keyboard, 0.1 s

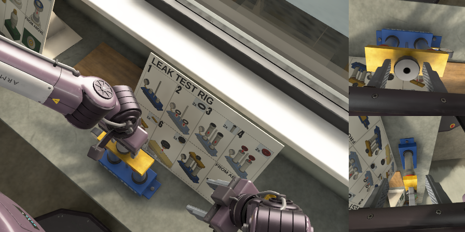R 130 703 155, -46 81 37, -63 0 -78, 64. L -52 765 292, -1 100 0, -79 0 61, 55. Base. Camera 970, 9 89 44, 100 -10 0

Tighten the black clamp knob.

-
